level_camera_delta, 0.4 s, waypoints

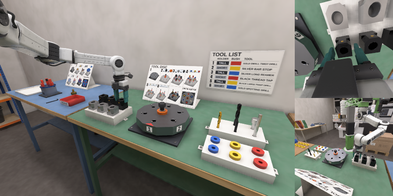R -174 306 789, 0 100 0, -85 0 52, 63. Base. Camera 415, -1 36 93, 100 4 0

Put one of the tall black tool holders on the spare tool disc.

R500508499500500500460 B500500500
